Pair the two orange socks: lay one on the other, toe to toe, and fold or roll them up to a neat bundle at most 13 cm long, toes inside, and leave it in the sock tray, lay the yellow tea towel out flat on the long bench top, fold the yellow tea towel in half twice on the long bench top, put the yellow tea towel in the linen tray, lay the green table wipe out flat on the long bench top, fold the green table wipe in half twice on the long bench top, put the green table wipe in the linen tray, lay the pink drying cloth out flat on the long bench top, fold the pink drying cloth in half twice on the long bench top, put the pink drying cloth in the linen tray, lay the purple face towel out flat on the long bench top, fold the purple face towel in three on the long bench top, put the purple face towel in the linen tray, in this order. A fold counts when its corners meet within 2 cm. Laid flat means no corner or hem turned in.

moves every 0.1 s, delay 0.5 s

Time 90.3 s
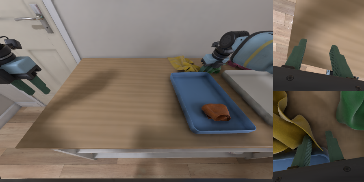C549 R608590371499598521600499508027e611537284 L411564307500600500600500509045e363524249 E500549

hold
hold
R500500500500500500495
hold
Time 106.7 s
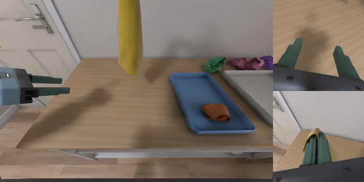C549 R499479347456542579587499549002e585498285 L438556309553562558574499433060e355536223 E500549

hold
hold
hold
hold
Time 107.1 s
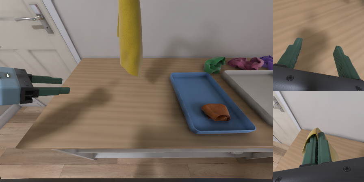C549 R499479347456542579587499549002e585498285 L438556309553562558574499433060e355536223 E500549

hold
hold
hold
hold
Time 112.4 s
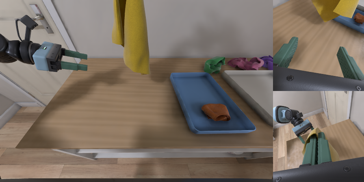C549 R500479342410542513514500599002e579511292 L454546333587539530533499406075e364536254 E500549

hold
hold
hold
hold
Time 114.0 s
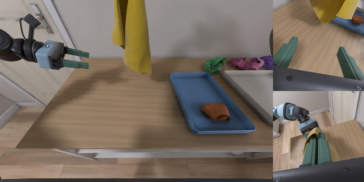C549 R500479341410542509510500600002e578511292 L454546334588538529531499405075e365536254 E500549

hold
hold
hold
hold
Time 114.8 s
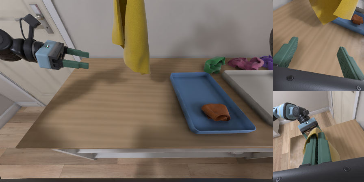C549 R500479341410542509510500600002e578511292 L454546334588538529531499405075e365536254 E500549

hold
hold
hold
hold
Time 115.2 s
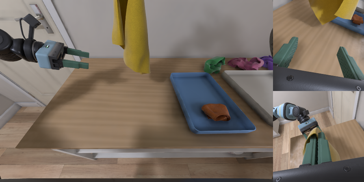C549 R500479341410542509510500600002e578511292 L454546334588538529531499405075e365536254 E500549

hold
L505500500500503499497
L512499500501506498490
R500500500 L517499500501507496495
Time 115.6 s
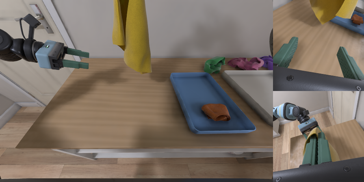C549 R500479341410542509510500600002e578511292 L454546334588538529531499405075e365536254 E500549

L519498499500509495496
L520497499500510495500
L522497500501510496495
L522497500501509496500e515513520
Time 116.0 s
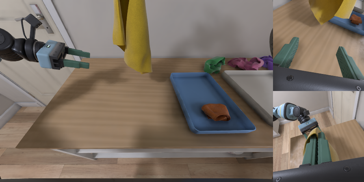C549 R500479341410542509510500600002e578511292 L458546334590536524526499403065e366537257 E500549

Re502498499 L522498499501509495492
L522499499500510495500e518518519
L521497500501509495500e520519519
L517499500500507497500
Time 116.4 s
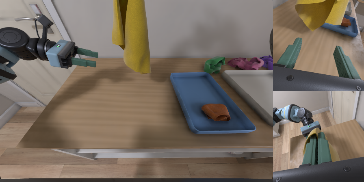C549 R500479341410542509510500600002e578511292 L467545334595529511511499401055e371540264 E500549

L511499500500505498500e511510510
L505499500
hold
L500498500
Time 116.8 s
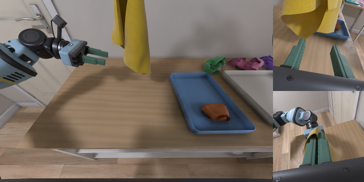C549 R500480341410542509510500600002e578511292 L475544334597523499499499400047e378548273 E500549

hold
hold
hold
hold
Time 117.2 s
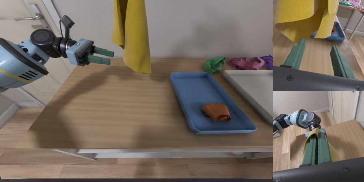C549 R500479341410542509510500600002e578510292 L478543334598521494495499400047e381549275 E500549

hold
hold
R500501498500498500500 L500501498500502500500
R500503496500495500500 L501502497500504500500e505507503
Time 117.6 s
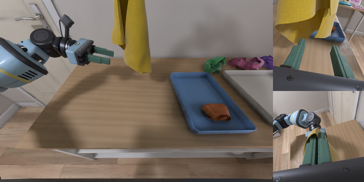C549 R500479341410542509510500600002e578510292 L478543334598521495495499400047e381549275 E500549

R500504494500493500500 L502503496500506499500
R500505493500492500500 L502505495500507500497
R499506492500491500500 L501505493500508500507e509509505
R499507492500490500500 L502505493500508500500
R499507493500491500500 L502505494500508500500
R500507493500491500500 L501504494500508500500e510508506
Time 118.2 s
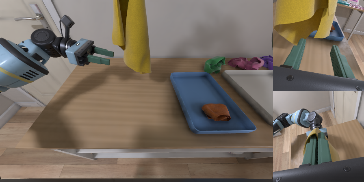C549 R500480340409542505505500600002e577511292 L478544333597521491491499400047e383552276 E500549

R500506492500491500500 L501504494500508500500
R500505492500491500500 L501506494500507500495
R501505493500491500500 L501505494500507500500
R501505493500491500500 L501504494500508500500
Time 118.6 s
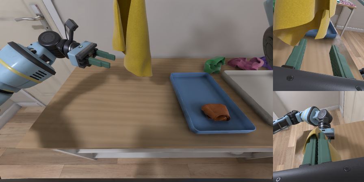C549 R500483337410542491491500600002e575513293 L479547330595521478478499403044e387555279 E500549

R500505494500493500500 L501503495500506500500
R500504496500496500500 L501502497500504500500
R500501498500498500500 L501501498
R500500499
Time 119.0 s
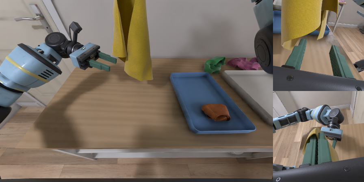C549 R500485333412542479477500597002e572513294 L479548327592521468467499406039e391557281 E500549

hold
hold
hold
hold
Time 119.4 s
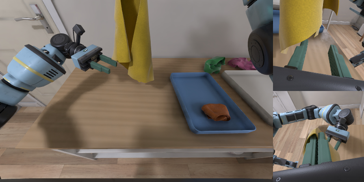C549 R500487332413542473470500595002e571514294 L479549326590521461461499408039e393558282 E500549

hold
hold
hold
hold
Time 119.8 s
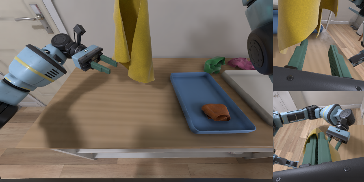C549 R500487332413542473470500595002e571514294 L479549326590521462461499408039e393558282 E500549

hold
hold
hold
hold
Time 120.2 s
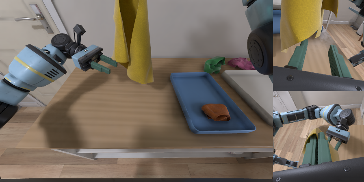C549 R500487332413542473470500595002e571514294 L479549326590521462461499408039e393558282 E500549

hold
hold
hold
hold
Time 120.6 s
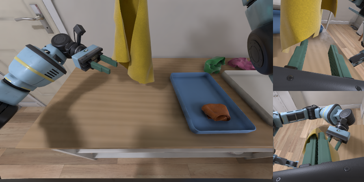C549 R500487332413542473470500595002e571514294 L479549326590521462461499408039e393558282 E500549

hold
hold
hold
hold
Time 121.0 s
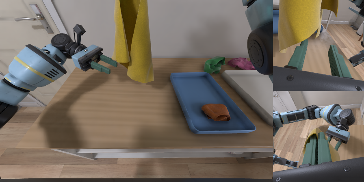C549 R500487332413542473470500595002e571514294 L479549326590521462461499408039e393558282 E500549

hold
hold
hold
hold
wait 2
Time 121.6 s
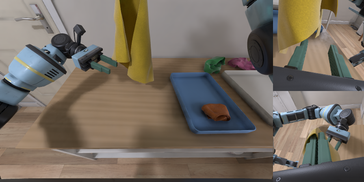C549 R500487332413542473470500595002e571514294 L479549326590521462461499408039e393558282 E500549

hold
L504500499
L508501498
L512501496
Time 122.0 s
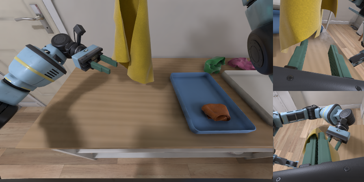C549 R500487332413542473470500595002e571514294 L479549326590521462461499408039e393558282 E500549

L514502495500500500494
L516502494
L516502493e503500502
L515503494
L515503495
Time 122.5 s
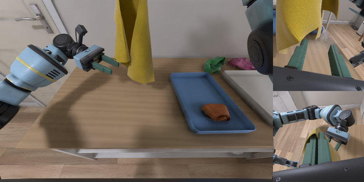C549 R500487332413542473470500595002e571514294 L483550324590521462461499408039e394558283 E500549

L515504494
L514504494
L511504495
L507503497
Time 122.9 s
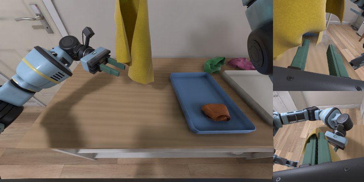C549 R500487332413542473470500595002e571514294 L489551322590521461461499408033e395559284 E500549

L503501498
L501500499
hold
L500500500500500500492
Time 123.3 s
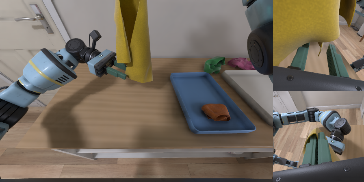C549 R500487332413542473470500595002e571514294 L495552319590521461461499408033e397561284 E500549

hold
hold
hold
L500500501500500500491
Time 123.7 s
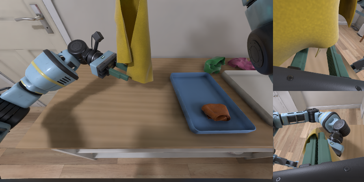C549 R500487332413542473470500595002e571514294 L496553319590521461461499408033e398561284 E500549

hold
L500500500
L500500499500500500493
hold
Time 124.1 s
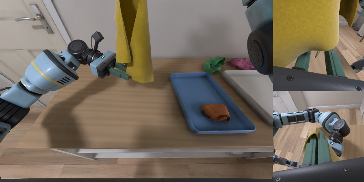C549 R500487332413542473470500595002e571514294 L496553319590521461461499408019e398561284 E500549

L500500500500500500497
L500500501500500500495
hold
hold
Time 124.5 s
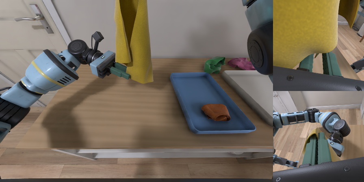C549 R500487332413542473470500595002e571514294 L496553319590521461461499408009e398561284 E500549

hold
hold
hold
hold
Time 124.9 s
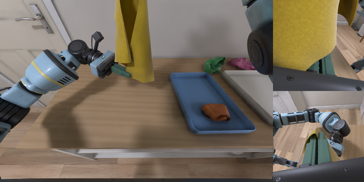C549 R500487332413542473470500595002e571514294 L496553319590521461461499408002e398561284 E500549

hold
hold
hold
hold
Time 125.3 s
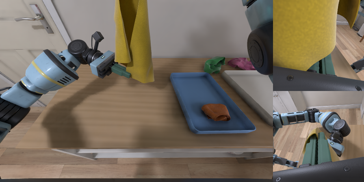C549 R500487332413542473470500595002e571514294 L496553319590521461461499408002e398561284 E500549

hold
hold
hold
hold
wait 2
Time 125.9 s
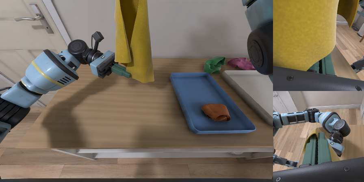C549 R500487332413542473470500595002e571514294 L496553319590521461461499408002e398561284 E500549

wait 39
R504503503501501498500 L495499501502498502500
R508506507503502496500 L491497502503497505500
R511508510505503495500 L487496505505495507500e486484496
R513509512505504494500 L485496506506495508500
R513511513505505494500 L484495508507494509500
R512512513506505494500 L485495509506494509500
R511513512506505494500 L486494509506494509500
R510513511506505494500 L486492509507494509500
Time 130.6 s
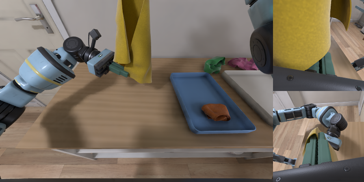C549 R503489334415547477473497596002e572513294 L493552320590528467465501406002e394557283 E500549

R510514511506504493500 L487491510507494509500
R510513511506504493500e511500497 L488492510507494509500
R510512510506505494500 L488493510506494509500
R510512510506505494500 L488494510506494509500
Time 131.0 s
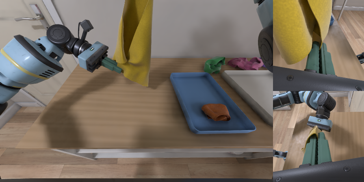C549 R508494340418556488479491597002e575513293 L486549324588542478473506404002e389550282 E500549

R510513510506505494500 L488495510506494509500
R509511509506505494500 L488493511507494508500
R509512508506504494500 L488493511507494508500
R508512508506504494500 L488493512507494509500
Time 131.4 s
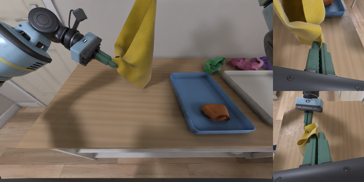C549 R513502345424565500486483598002e580514293 L480547329582557492481513403002e387544281 E500549

R508513508506505494500 L488493513507494509500
R507514508506505493500 L489493514506494509500
R507514508506505494500 L489493514506494509500
R507514507506505494500 L490492514507494509500
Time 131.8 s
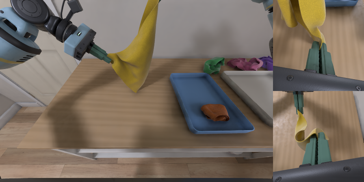C549 R517507349431571511490476597002e584516293 L475544334574567505488521403002e385538280 E500549

R508515506505505494500 L491491515507494509500
R507515506505504494500 L493491516506494509500e505483502
R506516506506504494500e511503497 L493491516506494509500
R506516505506505493500 L492490516507494509500e506487502
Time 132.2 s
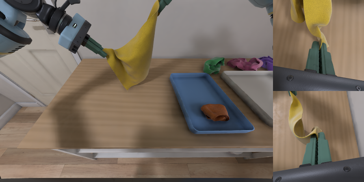C549 R520512352438576521494469595002e588518292 L470542339565574516492528404002e386532280 E500549

R504514503506505494500 L493487516508494508500
R503520503505505494500 L493492516506493508500
R502517504506504494500 L494488518506493509500
R502516503506504494500 L495488517506494509500
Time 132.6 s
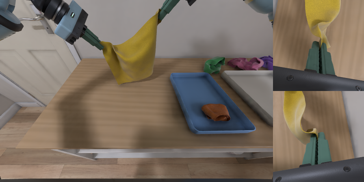C549 R523518354447579531497462592002e592520291 L467537346552580529496536407002e388524280 E500549

R502513502504503495500 L497490513506496507500
R501510501503502497500 L498495508504497504500
L498498504
hold
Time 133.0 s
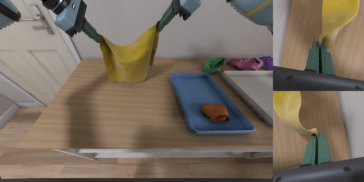C549 R524526356457580542500454589002e595523290 L464533353539582541500545411002e392520282 E500549

R500499500
hold
hold
hold
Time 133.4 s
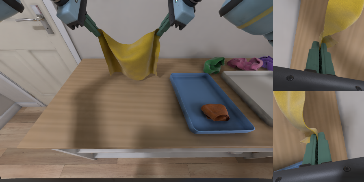C549 R525530357462580547500450586002e597525290 L463530357531582548501550413002e395517283 E500549

hold
hold
hold
hold
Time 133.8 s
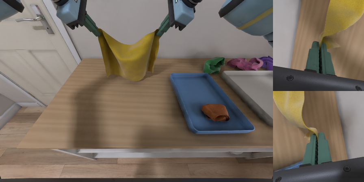C549 R525530357462580547500450586002e597525290 L463530357531582548501550413002e395517283 E500549

hold
hold
hold
hold
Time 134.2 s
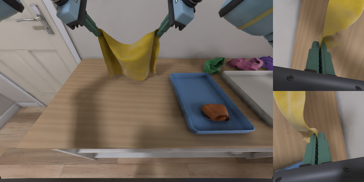C549 R525530357462580547500450586002e597524290 L463530357531582548501550413002e395517283 E500549

hold
hold
hold
hold
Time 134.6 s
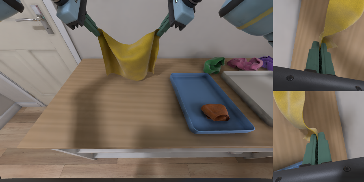C549 R525530357462580547500450586002e597524290 L463530357531582548501550413002e395517283 E500549

hold
hold
hold
hold
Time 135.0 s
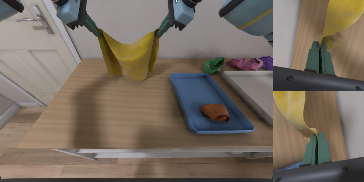C549 R525530357462580547500450586002e597524290 L463530357531582548501550413002e395517283 E500549

hold
hold
hold
hold
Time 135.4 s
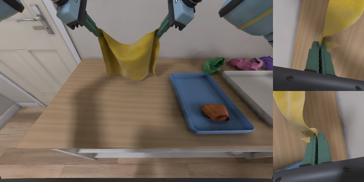C549 R525530357462580547500450586002e597524290 L463530357531582548501550413002e395517283 E500549

hold
hold
hold
hold
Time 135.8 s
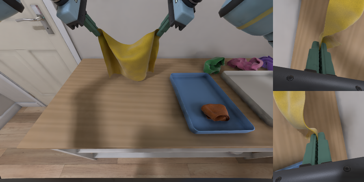C549 R525530357462580547500450586002e597524290 L463530357531582548501550413002e395517283 E500549

hold
hold
hold
hold
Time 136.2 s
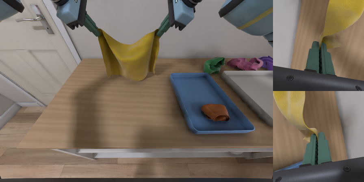C549 R525530357462580547500450586002e597524290 L463530357531582548501550413002e395517283 E500549

hold
hold
hold
hold
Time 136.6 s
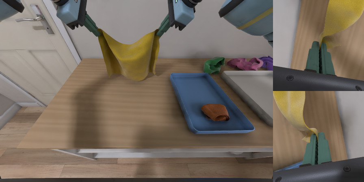C549 R525530357462580547500450586002e597524290 L463530357531582548501550413002e395517283 E500549

hold
hold
hold
hold
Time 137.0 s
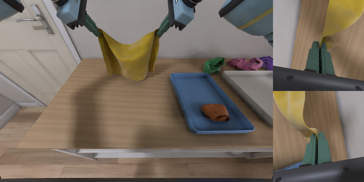C549 R525530357462580547500450586002e597524290 L463530357531582548501550413002e395517283 E500549

hold
hold
hold
hold
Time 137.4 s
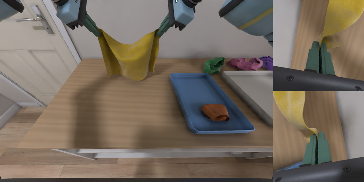C549 R525530357462580547500450586002e597524290 L463530357531582548501550413002e395517283 E500549

hold
hold
hold
hold
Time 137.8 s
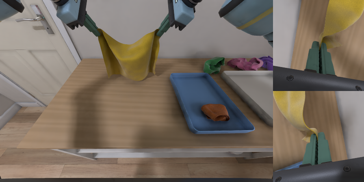C549 R525530357462580547500450586002e597524290 L463530357531582548501550413002e395517283 E500549

hold
hold
hold
hold
